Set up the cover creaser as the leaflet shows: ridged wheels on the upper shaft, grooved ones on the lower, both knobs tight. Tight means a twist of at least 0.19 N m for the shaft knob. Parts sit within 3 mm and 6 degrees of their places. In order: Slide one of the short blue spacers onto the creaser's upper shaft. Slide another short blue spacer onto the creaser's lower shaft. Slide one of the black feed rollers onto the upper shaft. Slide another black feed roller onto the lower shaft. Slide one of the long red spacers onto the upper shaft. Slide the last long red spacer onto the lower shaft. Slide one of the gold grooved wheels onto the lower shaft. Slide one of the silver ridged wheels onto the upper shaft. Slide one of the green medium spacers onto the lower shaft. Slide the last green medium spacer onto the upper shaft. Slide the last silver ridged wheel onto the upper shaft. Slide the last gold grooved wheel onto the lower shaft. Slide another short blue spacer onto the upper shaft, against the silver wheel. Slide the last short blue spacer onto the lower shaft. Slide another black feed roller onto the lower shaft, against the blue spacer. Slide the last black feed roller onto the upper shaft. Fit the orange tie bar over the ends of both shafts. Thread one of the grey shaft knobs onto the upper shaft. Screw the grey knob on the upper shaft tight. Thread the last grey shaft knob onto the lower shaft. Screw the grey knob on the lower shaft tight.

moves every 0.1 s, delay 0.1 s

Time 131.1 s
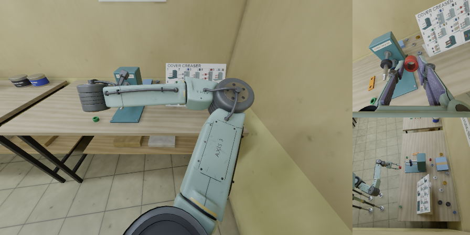C540 R448566378507535593593531481032e533542323 E488540

R474519490511496489500
R473520490511496489500
R472517494511496489500
R468518497510495489500
R464517502510495489500
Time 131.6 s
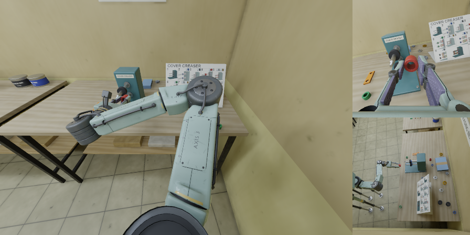C540 R434575374505515599599514493032e515543330 E488540

R463515505510496490500
R469512505508496492500
R480509504505497495500
R492504502
R497501501501500499500
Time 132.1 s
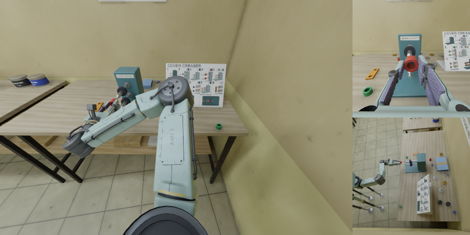C540 R420582376500500600600501500032e500545333 E488540

R500500500
hold
hold
hold
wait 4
R500500502
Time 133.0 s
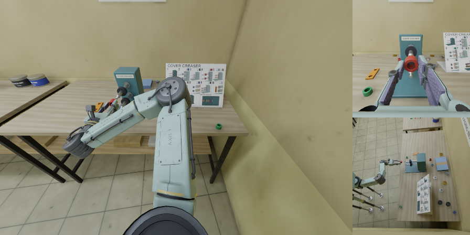C540 R420582376501500600600500499032e500545333 E488540

R500501505
R500501507
R500501507500499500500
R500501506e504506502
R500500506
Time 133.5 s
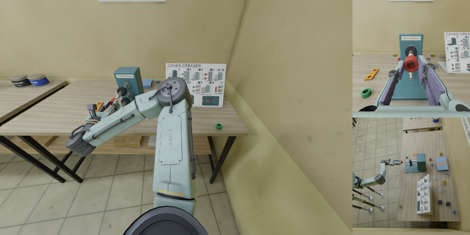C540 R419582379500500600600500500032e501546333 E488540

R500500506e503508502
R500500506
R500501506e503507502
R500500506
R500501506
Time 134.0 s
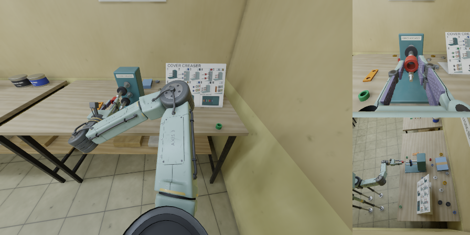C540 R419582382500500600600501500032e503549334 E488540

R500500506
R500500506
R500500506
R500500506
R500500506
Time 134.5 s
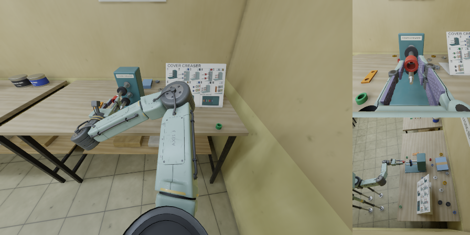C540 R419583385500500600600500500032e503550334 E488540

R500500506
R500500506
R500500506
R501500505
R501500505
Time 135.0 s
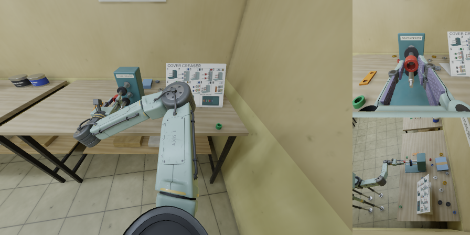C540 R420583388500500600600500500032e504550334 E488540

R500500506
R500500507
R500501507500500500500
R500501506
R500501506
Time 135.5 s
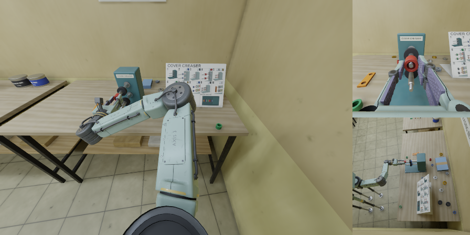C540 R419582391500500600600501500032e504550334 E488540

R500500506
R500500506
R500501506
R500501506
R500501506
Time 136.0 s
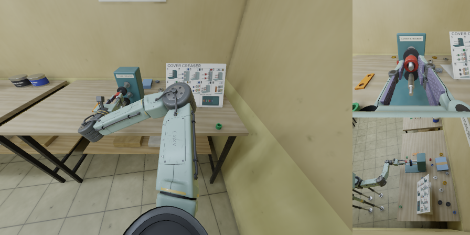C540 R419582394500500600600501500032e504551335 E488540

R500500506
R500500506
R500500506
R500501506
R500500506
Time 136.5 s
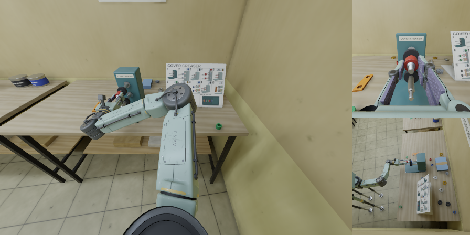C540 R419582397500500600600501500032e504551335 E488540

R500500507
R500500507
R501500506
R501500506
R501500506
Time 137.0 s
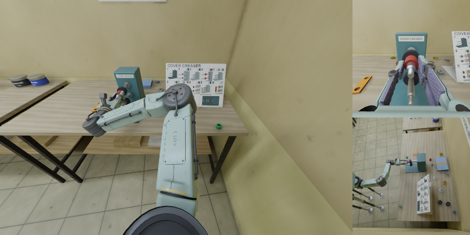C540 R420582400500500600600500500032e505552335 E488540

R500500507
R500500506
R500500506
R500500506
R500500506
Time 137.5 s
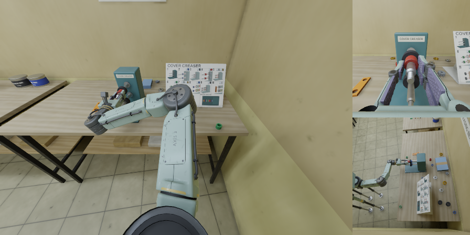C540 R420582404500500600600500500032e505552335 E488540

R500501506
R500501506
R500501506
R500501506
R500501507
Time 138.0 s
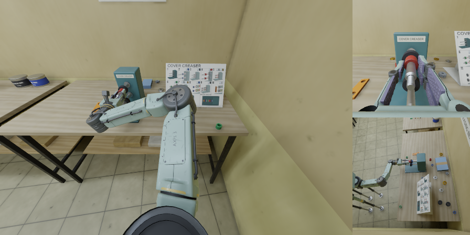C540 R419582407500500600600500500032e504553335 E488540

R500501507
R500501506
R500501506
R500501507
R500501507
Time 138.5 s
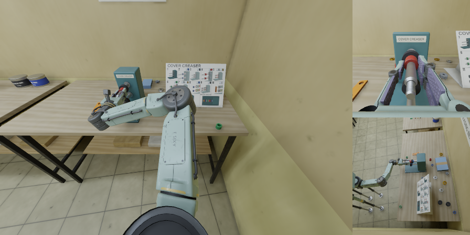C540 R419582410500500600600501500032e504554336 E488540

R500501507
R500501506
R500501504
R500501502
hold
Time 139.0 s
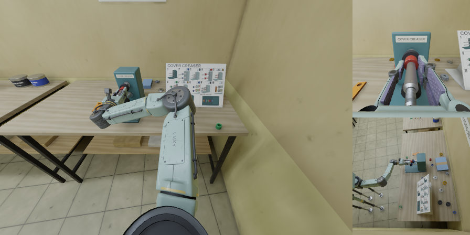C540 R419582412500500600600501500032e504554336 E488540

hold
R500501501500500500522
hold
hold
hold
hold
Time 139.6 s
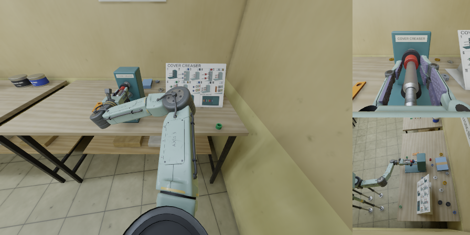C540 R419583412500500600600501500051e504554336 E488540

hold
hold
hold
R500500492
R500500483e500494498
R500500472
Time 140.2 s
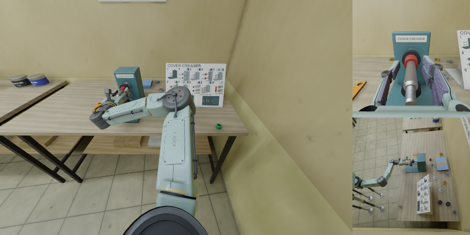C540 R420582408500500600600501500054e504553335 E488540

R500499466
R500500461
R500499461
R500500461
R500499462e494494499
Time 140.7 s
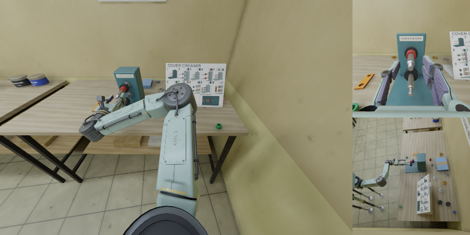C540 R420582388499500600600500501054e505551335 E488540

R499499471
R499499482
R500501492
hold
R500500500
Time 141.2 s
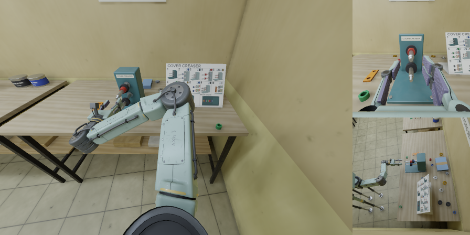C540 R420582381500500600600501500054e503550334 E488540

hold
R500500500
R502499500498502502500
R505498499496503505500
R508497499494505509500
R511496498493506512500
